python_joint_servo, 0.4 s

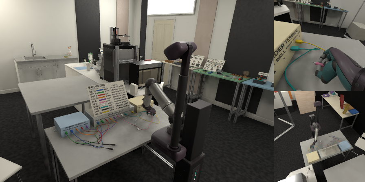R joints 2 59 -18 89 112 -26 -14, 613 -263 17, 46 -11 -88, -24 -97 0, 0, tips 18 34 106, 19 55 108, 7 43 68, -10 40 60, -21 40 54. Torso joints 703. Base. Camera -608 924 901, 73 -59 -34, -62 -79 4
arm.servo_j([0.039, 1.034, -0.314, 1.556, 1.948, -0.449, -0.242])
arm.gripper.move(0.000)
arm.move_thumb(0.018, 0.034, 0.106)
arm.move_index(0.019, 0.055, 0.108)
arm.move_middle(0.007, 0.043, 0.068)
arm.move_ring(-0.010, 0.040, 0.060)
arm.move_little(-0.021, 0.040, 0.054)
torso.move(0.703)
base.move(0.000, 0.000, 0.000)

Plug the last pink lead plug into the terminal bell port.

arm.servo_j([0.048, 1.013, -0.303, 1.558, 1.957, -0.460, -0.267])
arm.move_thumb(0.018, 0.037, 0.103)
arm.move_index(0.020, 0.047, 0.103)
arm.move_middle(0.007, 0.043, 0.065)
arm.move_ring(-0.010, 0.040, 0.057)
arm.move_little(-0.021, 0.040, 0.052)
